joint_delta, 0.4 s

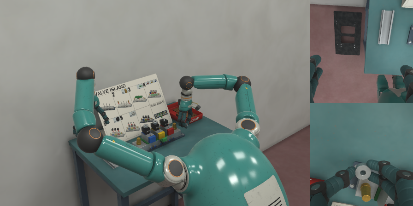R joints 133 77 -76 115 112 -96 -38, 453 -183 89, 0 0 -100, -28 96 0, 16, tips 0 -16 145, 12 17 146, -12 17 146. L joints 169 86 -104 84 -61 115 -57, 470 346 261, 0 0 -100, 0 -100 0, 126, tips 0 75 145, 12 -74 147, -12 -74 147. Torso joints 321. Base. Camera -750 920 1007, 72 -54 -44, -61 -79 -3

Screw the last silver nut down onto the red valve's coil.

R510414541389499441016485t500514494i500488496m500488496 B500500500
